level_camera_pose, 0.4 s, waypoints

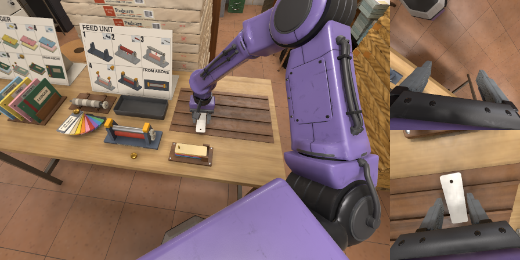R 28 587 450, 0 100 0, -100 0 8, 49. L -516 363 26, 0 100 0, -89 0 -45, 94. Base. Head -27 56. Camera 617, 0 83 56, 100 0 0
R507647362500600500400500508049 L371591257500600500411500455094 B500500500 E500500

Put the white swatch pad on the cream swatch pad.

R507649362500600500400500508049
